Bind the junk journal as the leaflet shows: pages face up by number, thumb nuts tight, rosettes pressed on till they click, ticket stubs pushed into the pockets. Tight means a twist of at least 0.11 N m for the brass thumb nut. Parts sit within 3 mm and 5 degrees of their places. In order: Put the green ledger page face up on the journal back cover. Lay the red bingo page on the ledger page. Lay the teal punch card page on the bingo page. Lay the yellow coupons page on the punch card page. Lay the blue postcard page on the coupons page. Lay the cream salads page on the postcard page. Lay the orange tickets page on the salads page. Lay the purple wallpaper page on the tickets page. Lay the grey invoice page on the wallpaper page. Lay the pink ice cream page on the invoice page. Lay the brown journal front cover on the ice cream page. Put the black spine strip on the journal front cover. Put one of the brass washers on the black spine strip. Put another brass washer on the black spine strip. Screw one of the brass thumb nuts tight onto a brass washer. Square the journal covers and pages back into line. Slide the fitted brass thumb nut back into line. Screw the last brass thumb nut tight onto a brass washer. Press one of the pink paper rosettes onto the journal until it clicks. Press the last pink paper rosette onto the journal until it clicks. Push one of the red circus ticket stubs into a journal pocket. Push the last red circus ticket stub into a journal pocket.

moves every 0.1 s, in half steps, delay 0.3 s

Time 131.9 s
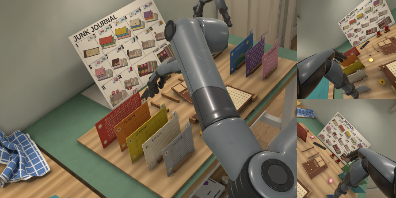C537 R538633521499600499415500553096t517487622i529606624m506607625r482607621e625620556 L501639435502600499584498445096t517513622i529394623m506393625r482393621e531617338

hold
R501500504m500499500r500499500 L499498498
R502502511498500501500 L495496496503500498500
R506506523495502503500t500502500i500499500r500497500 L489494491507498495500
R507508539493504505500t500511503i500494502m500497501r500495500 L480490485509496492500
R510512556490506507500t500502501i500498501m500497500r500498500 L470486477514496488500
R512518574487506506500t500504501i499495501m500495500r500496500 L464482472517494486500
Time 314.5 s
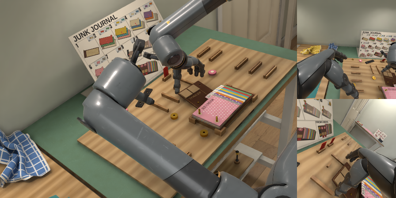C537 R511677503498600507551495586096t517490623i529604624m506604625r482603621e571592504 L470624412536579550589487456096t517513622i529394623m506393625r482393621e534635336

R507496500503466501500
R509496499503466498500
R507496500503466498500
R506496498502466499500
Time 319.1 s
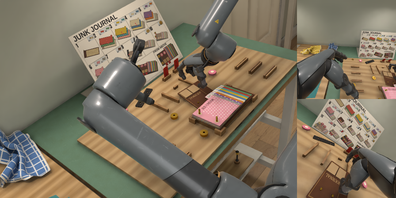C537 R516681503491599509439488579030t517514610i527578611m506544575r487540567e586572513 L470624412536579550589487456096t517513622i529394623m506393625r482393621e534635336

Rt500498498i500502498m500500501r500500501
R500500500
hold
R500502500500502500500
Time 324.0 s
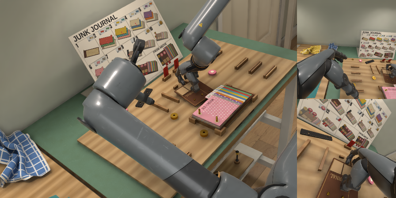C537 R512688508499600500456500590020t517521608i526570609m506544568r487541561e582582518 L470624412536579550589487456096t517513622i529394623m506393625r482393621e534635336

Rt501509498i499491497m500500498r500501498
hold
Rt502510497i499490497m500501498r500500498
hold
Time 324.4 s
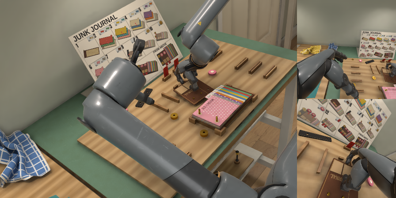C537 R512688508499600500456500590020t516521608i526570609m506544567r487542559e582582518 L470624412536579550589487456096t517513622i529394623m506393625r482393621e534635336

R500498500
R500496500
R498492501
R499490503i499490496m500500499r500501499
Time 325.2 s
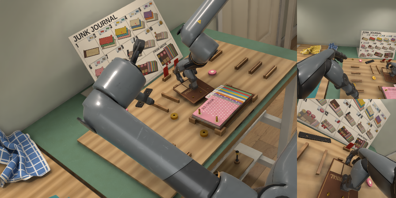C537 R511686509499600500456500590020t516521608i526570610m506545564r486543557e583581518 L470624412536579550589487456096t517513622i529394623m506393625r482393621e534635336

R497476502499506498500
R498474501500510500500
R500474500498516501500
R501474497497520499500
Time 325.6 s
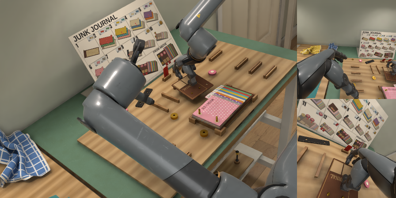C537 R511680509500600499458501591020t516521608i526570610m506545564r486543557e584579519 L470624412536579550589487456096t517513622i529394623m506393625r482393621e534635336

R503474493499524498500
R504476492500528500500
R505480489498530501500e492494481
R507484485497532499500
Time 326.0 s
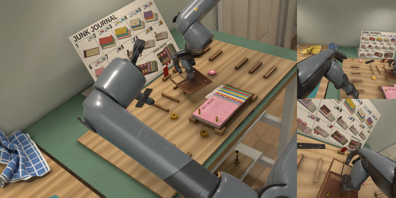C537 R511676509499600498471502596020t516521608i526570610m506545564r486543557e584578518 L470624412536579550589487456096t517513622i529394623m506393625r482393621e534635336

R508490483497532499500
R508494480497534499500
R511498478497534499500
R513500477497536499500
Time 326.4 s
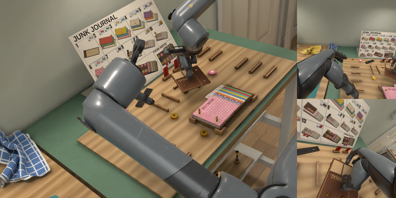C537 R512672506498600497494503600020t516521608i526570610m506545564r486543557e582577514 L470624412536579550589487456096t517513622i529394623m506393625r482393621e534635336

R514502474498536501500
R512500475498536501500
R513500477498536501500
R514502478498536501500
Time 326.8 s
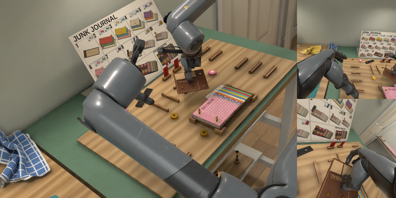C537 R515672499497600496525505597020t516521608i526570610m506545564r486543557e579579511 L470624412536579550589487456096t517513622i529394623m506393625r482393621e534635336

R513502477497534499500t502508497i500493497
R512502475497534499500t502505498i500496499m500500501r500499502
R512500475498536501500m500499503r500499503
R515500475498536501500
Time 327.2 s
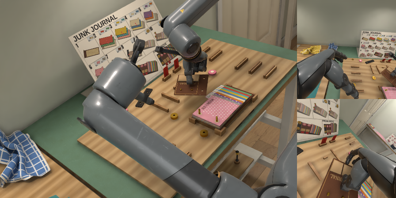C537 R518672494495600495550507587020t517521608i526570610m506545564r486543557e577582509 L470624412536579550589487456096t517513622i529394623m506393625r482393621e534635336

R513500477497536502500t501504498m500499504r500499503e495504493
R513502477497534502500
R512500475499534503500
R514500474498536501500
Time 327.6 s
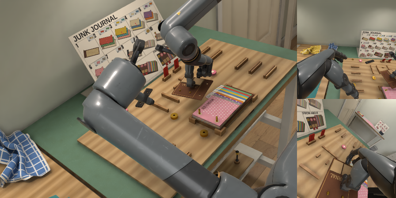C537 R521672489493600496569508572019t517521608i526571610m506544567r487542560e576584508 L470624412536579550589487456096t517513622i529394623m506393625r482393621e534635336

R515502475498536501500
R513502477500536500500
R512500475500536500500
R512500475498536501500
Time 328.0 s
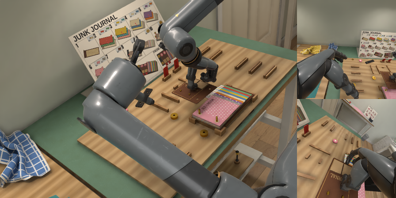C537 R523673484490599497585510551019t517521608i526571610m506544569r487541561e575585507 L470624412536579550589487456096t517513622i529394623m506393625r482393621e534635336

R513500477498534501500
R513500477500534500500
R513502477500536500500
R512502475499536498500
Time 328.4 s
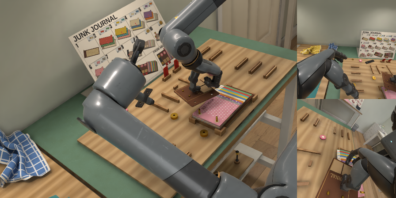C537 R526673478489599500596510527019t517521608i526571610m506544569r487541561e574587508 L470624412536579550589487456096t517513622i529394623m506393625r482393621e534635336

R512500475499536498500
R513500477498536501500e503494505
R513500477498536501500
R512500475500534500500
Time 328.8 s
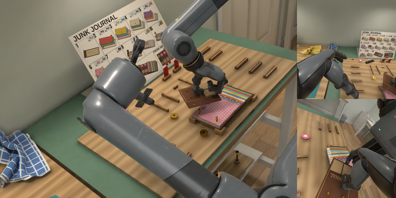C537 R529673473490599503600510500019t517521608i526571610m506544569r487541561e574588509 L470624412536579550589487456096t517513622i529394623m506393625r482393621e534635336

R512500475500534500500
R512500475500536500500
R512500475498536501500
R513502477498536501500
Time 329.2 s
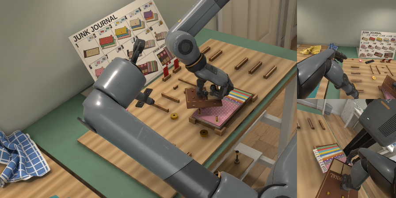C537 R531673467491599506596510473019t517521608i526571610m506544569r487541561e575587510 L470624412536579550589487456096t517513622i529394623m506393625r482393621e534635336

R512500479499534498500
R510500479499532498500
R508504483498532501500
R507506485498530501500
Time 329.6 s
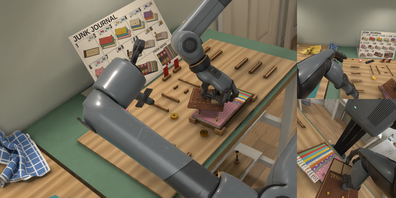C537 R534673461493599508584510446019t517521608i526571610m506544569r487541561e577586513 L470624412536579550589487456096t517513622i529394623m506393625r482393621e534635336

R506508491500526500500
R504508495500524500500
R502508499500522500500
R500508500500518500500
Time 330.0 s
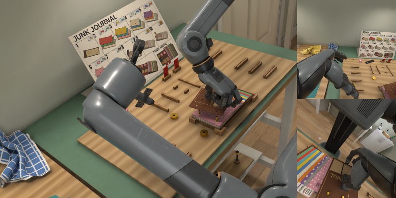C537 R535675459495599509572510431019t517521608i526571610m506544569r487541561e579585516 L470624412536579550589487456096t517513622i529394623m506393625r482393621e534635336

R500508500498514501500
R500504500498510501500
R500502500500508500500
hold
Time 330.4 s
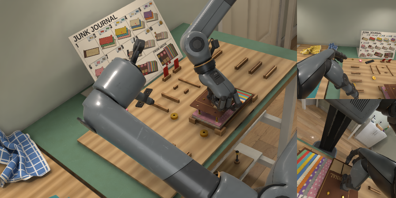C537 R535677458496599510561510421019t517521608i526571610m506544569r487541561e580585518 L470624412536579550589487456096t517513622i529394623m506393625r482393621e534635336

hold
hold
R502500499
hold
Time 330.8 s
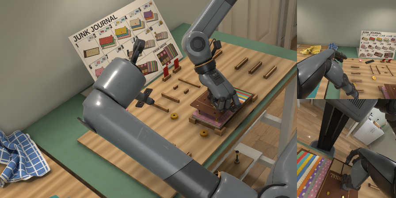C537 R535677458496599510558510419019t517521608i526571610m506544569r487541561e580585518 L470624412536579550589487456096t517513622i529394623m506393625r482393621e534635336

R502502499
R502502499499500498500
R503504498499498498500
R503504498499498498500
R504502499499498498500t500504499i500495498r500500501
R502502499
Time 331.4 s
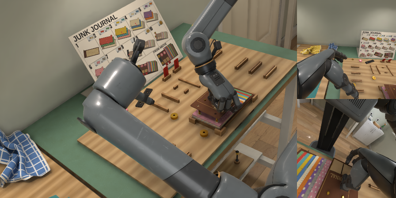C537 R536677458497600509559509420019t517521608i526571610m506544569r487541561e580586518 L470624412536579550589487456096t517513622i529394623m506393625r482393621e534635336

R502504499
R502504499
hold
R500502500
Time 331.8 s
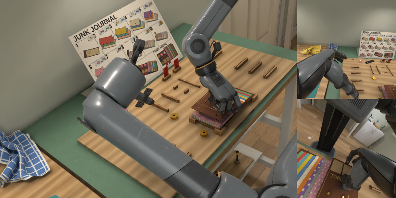C537 R536678457498600509559508420019t517521608i526571610m506544569r487541562e579587518 L470624412536579550589487456096t517513622i529394623m506393625r482393621e534635336

hold
hold
hold
hold
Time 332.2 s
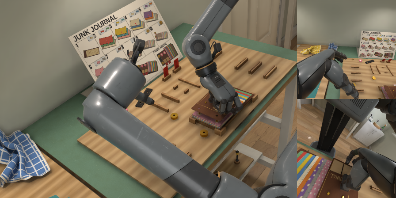C537 R536679457498600509559508420019t517521608i526571610m506544569r487541562e579587518 L470624412536579550589487456096t517513622i529394623m506393625r482393621e534635336

R501500502499500498500
Re501496497
hold
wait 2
R500502500498502501500
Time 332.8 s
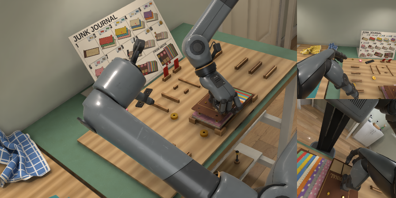C537 R536679458498600508560507420019t517521608i526571610m506544569r487541562e579586518 L470624412536579550589487456096t517513622i529394623m506393625r482393621e534635336

R500504500
R503504501500500500500
R502504499
R500504500
hold
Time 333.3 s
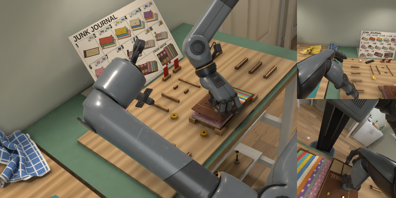C537 R536679458498600507559507419019t517521608i526571610m506544569r487541562e579587518 L470624412536579550589487456096t517513622i529394623m506393625r482393621e534635336

R500504500
hold
hold
R500500500
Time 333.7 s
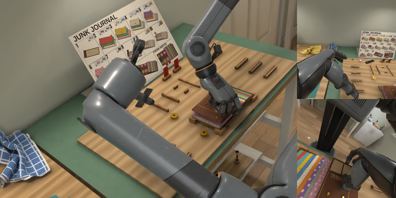C537 R536680458498600508559507420019t517521608i526570610m506544569r487541562e579587518 L470624412536579550589487456096t517513622i529394623m506393625r482393621e534635336

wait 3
R502502499
hold
R500504500
R500506500
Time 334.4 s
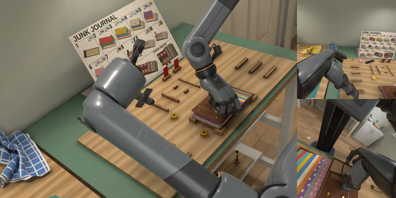C537 R536681457498600508559507420019t517521608i526570610m506544569r487541562e579588518 L470624412536579550589487456096t517513622i529394623m506393625r482393621e534635336

R500506500t501505499i500494498
R500506500i500494497r500500499
Rt501506498i499493497m500500499r500500498
R500504500
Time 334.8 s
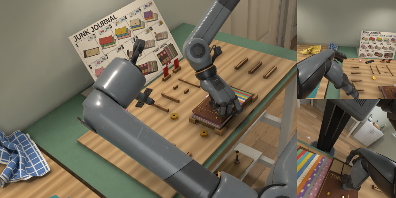C537 R536682457498600508559507420018t517522608i526569610m506544569r487541562e579588518 L470624412536579550589487456096t517513622i529394623m506393625r482393621e534635336

R500506500500502500500t501508498i499492497m500501498r500500498
R500506500
R500504500t501509498i499491496m500501498r500501498
R502504499
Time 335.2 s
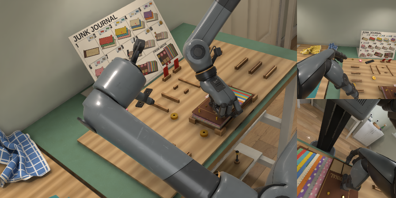C537 R536683457498600508559507419018t517522608i526569610m506544568r487541560e578589518 L470624412536579550589487456096t517513622i529394623m506393625r482393621e534635336

Rt501508498i500494498m500500498r500501498
Ri500495498m500500498
Ri500495498m500500498
Rt500504500i499495499
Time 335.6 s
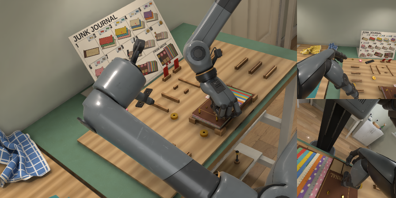C537 R536684457498600508558507419006t518530606i525562607m506545566r487542558e578589518 L470624412536579550589487456096t517513622i529394623m506393625r482393621e534635336

Rt500504499i499495499
Rt500504499i499495500r500500499
Rt500505499i499495500
Rt500504500
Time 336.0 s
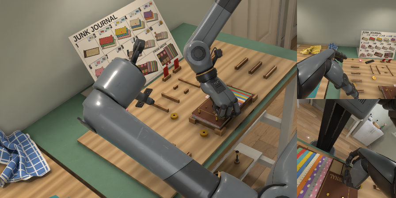C537 R536684457498600508558507419000t518536605i525555605m506545564r486543557e578589518 L470624412536579550589487456096t517513622i529394623m506393625r482393621e534635336

Rt500505499i499496499
Rt501504499i500496499
Rt499501503i500499503m500499511r500498511
hold
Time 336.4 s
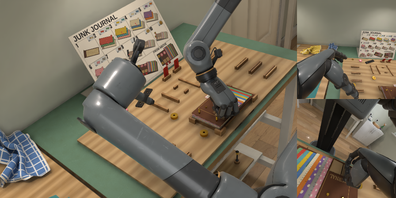C537 R536684457498600508558507419000t518540604i524551606m506545564r486543556e578589518 L470624412536579550589487456096t517513622i529394623m506393625r482393621e534635336

R501500502t500501503
R501498502t500494502i501508502
R500494500t500492501
R500486500500498500500t500492501
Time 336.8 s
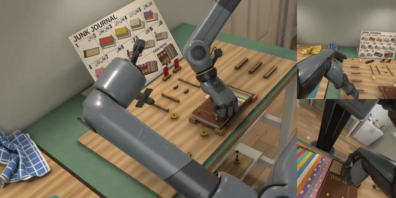C537 R536683457498600508558507419000t517541607i524550608m506544574r487540566e578589518 L470624412536579550589487456096t517513622i529394623m506393625r482393621e534635336

R500478500497494499500t500493500i501507500
R500470500496492498500t500497500i500504500
R499464503495488496500t500493500i501508500
R498460504493482497500t500497500i500503500
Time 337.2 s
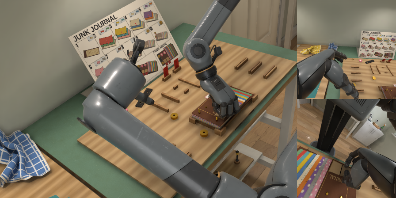C537 R536680457498600507560507420002t517533608i525558609m506544575r487541567e579588518 L470624412536579550589487456096t517513622i529394623m506393625r482393621e534635336

R496462505493478497500t500493501i501507500
R495468511495474496500t500497500i500503500
R493474515498470497500t500493500i501507500
R491480516499466498500t500495499
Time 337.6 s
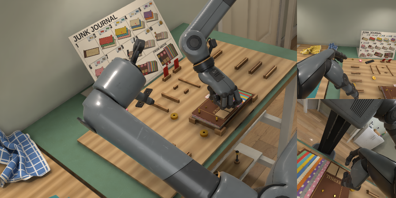C537 R536672458499600502570502428010t517527608i526565609m506544575r487541567e580587518 L470624412536579550589487456096t517513622i529394623m506393625r482393621e534635336

R490484517500464500500
R488488518502464499500
R489488520502462499500
R489486520500462500500e490496475
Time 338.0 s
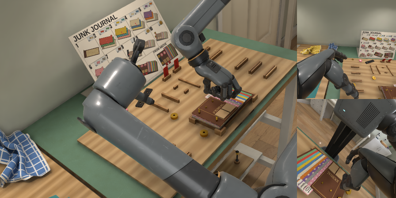C537 R534668461500600501585500447020t517521608i526572609m506544575r487541567e578587515 L470624412536579550589487456096t517513622i529394623m506393625r482393621e534635336

R489486520501464502500
R492488520503464501500
R492490520502462499500
R491488523500462500500
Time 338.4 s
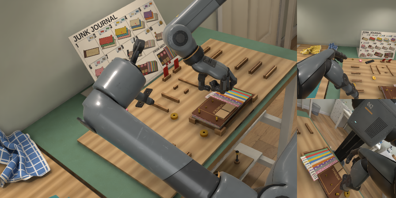C537 R532664467500600501597500477021t517521607i526572609m506544575r487541567e575587511 L470624412536579550589487456096t517513622i529394623m506393625r482393621e534635336

R493490525500462500500
R495490525501464502500
R497492524501464502500
R498492526502462499500
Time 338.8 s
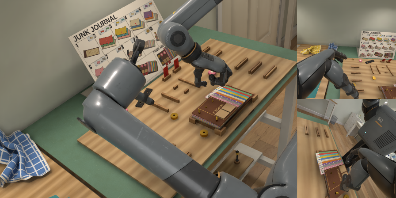C537 R530662471500600501600500502021t517521607i526572609m506544575r487541567e574586508 L470624412536579550589487456096t517513622i529394623m506393625r482393621e534635336

R496492527502462499500
R495490525500464500500e507480493
R495492525500464500500
R496492527501462502500
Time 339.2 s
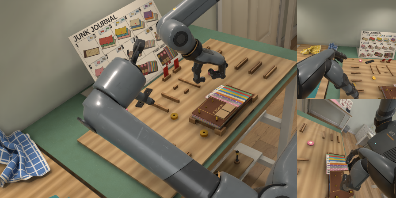C537 R529661477500600501595500530021t517521607i526572609m506544575r487541567e575584507 L470624412536579550589487456096t517513622i529394623m506393625r482393621e534635336

R499492527501462502500
R499492527500462500500
R502490528502464499500
R505492521502472499500
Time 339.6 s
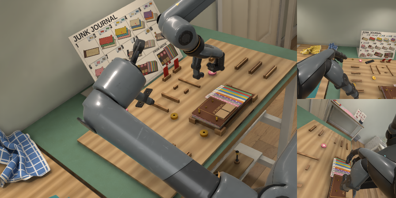C537 R528659483499600501581501558021t517521607i526572609m506544575r487541567e577580507 L470624412536579550589487456096t517513622i529394623m506393625r482393621e534635336

hold
R499500503501496502500
hold
R500500500
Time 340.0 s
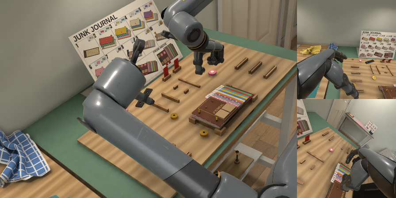C537 R529657487499600501571500571021t517521607i526572609m506544575r487541567e580577509 L470624412536579550589487456096t517513622i529394623m506393625r482393621e534635336

R502498506500492500500
R504494517500478500500
R507490524500468500500
R511490526500462500500
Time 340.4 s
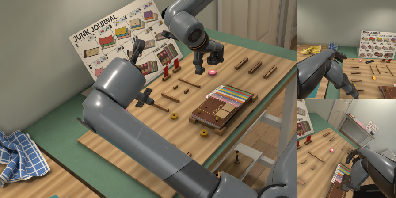C537 R529658488499600501568500573021t517521607i526572609m506544575r487541567e580576509 L470624412536579550589487456096t517513622i529394623m506393625r482393621e534635336

R511492526500462500500
R510492525500462500500
R508492526500462500500e531476517
R508492526500464500500
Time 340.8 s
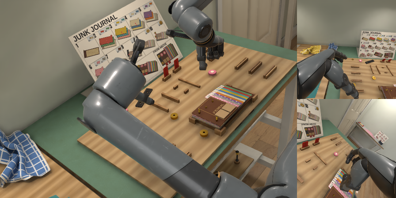C537 R530656493498600501547500588021t517521607i526572609m506544575r487541567e586572513 L470624412536579550589487456096t517513622i529394623m506393625r482393621e534635336

R510490525502464499500
R513492525502464499500
R514492524500462500500
R515492521500462500500
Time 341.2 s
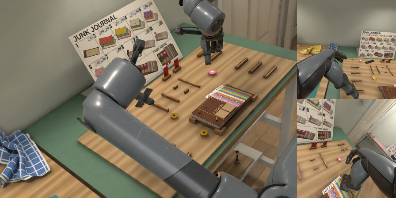C537 R532654499498600500520500598021t517521607i526572609m506544575r487541567e593568518 L470624412536579550589487456096t517513622i529394623m506393625r482393621e534635336

R516492520500464500500
R518494519500464500500
R519494521500462500500
R519494521500462500500
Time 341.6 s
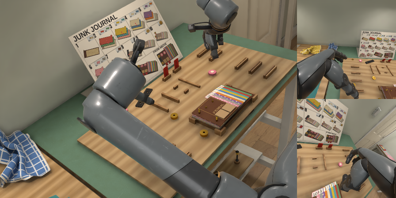C537 R535652504499600500492500600021t517521607i526572609m506544575r487541567e602565524 L470624412536579550589487456096t517513622i529394623m506393625r482393621e534635336

R519494521500464500500e555496528
R519494521501464502500
R518492519500464500500
R518494519500462500500
